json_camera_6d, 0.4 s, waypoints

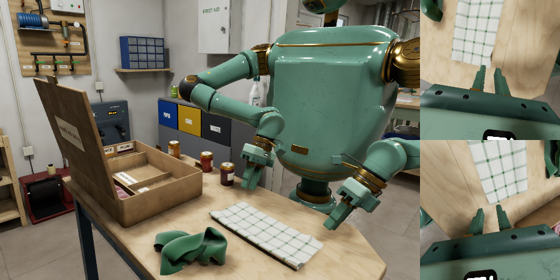R 121 140 836, -32 95 1, -72 -24 -65, 28. L 298 205 657, -54 81 22, 66 25 71, 20. Base. Camera 438, 1 -95 -30
{"right": {"position": [0.121, 0.140, 0.836], "rotation": [0.615, 0.215, -0.759, -0.721, -0.235, -0.651], "gripper": 0.028}, "left": {"position": [0.298, 0.205, 0.657], "rotation": [-0.523, -0.525, 0.672, 0.660, 0.250, 0.709], "gripper": 0.020}, "base": [0.000, 0.000, 0.000]}

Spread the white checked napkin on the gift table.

{"right": {"position": [0.124, 0.106, 0.811], "rotation": [0.396, 0.206, -0.895, -0.899, -0.109, -0.423], "gripper": 0.034}, "left": {"position": [0.301, 0.190, 0.643], "rotation": [-0.598, -0.419, 0.683, 0.687, 0.170, 0.706], "gripper": 0.027}, "base": [0.000, 0.000, 0.000]}
